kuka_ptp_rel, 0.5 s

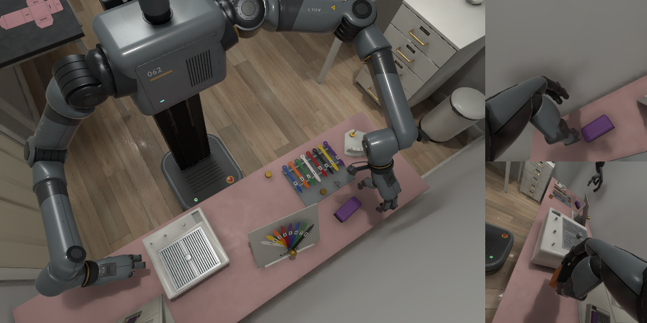R joints -12 44 14 107 80 -85 -66, 411 -405 114, 0 0 -100, 39 92 0, 34, tips 16 21 123, 26 72 125, 6 72 124, -13 42 57. L joints 60 76 -72 80 -108 41 -144, 651 345 201, 0 0 -100, -99 -13 0, 67, tips 16 -5 123, 27 -89 124, 6 -89 125, -13 -41 67. Torso joints 764. Base. Camera 612 -144 1043, -31 23 -92, 54 84 3

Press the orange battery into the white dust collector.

R: PTP_REL {A1 -0.11, A2 0.09, A3 0.35, A4 0.27, A5 0.18, A6 -0.27, A7 0.14}
R: GRIP(19.5)
L: PTP_REL {A1 0.15, A2 0.14, A3 0.01, A4 0.15, A5 0.08, A6 0.15, A7 0.00}
L: GRIP(67.1)
